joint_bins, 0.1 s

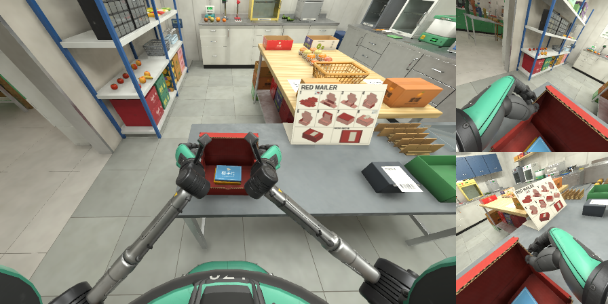R joints 12 25 -43 123 -34 -86 127, 485 -116 175, 74 28 -61, 40 -91 6, 0, tips 17 41 124, 21 56 127, 4 52 124, -12 46 121, -28 50 109. L joints 5 17 -37 122 -39 -76 118, 492 101 176, 73 -33 -60, -46 -88 -8, 0, tips 17 -40 124, 22 -56 127, 5 -52 124, -13 -46 121, -28 -50 109. Torso joints 313. Base. Head -1 45. Camera 107 -1 587, 67 -1 -74, -1 -100 0

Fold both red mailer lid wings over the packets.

122 132 124 128 116 134 138 0 128 128 128 128 128 128 128 128 128 128 128 128 128 128 128 121 132 125 128 116 136 140 0 128 128 128 128 128 128 128 128 128 128 128 128 128 128 128 128 128 128 128 128 128
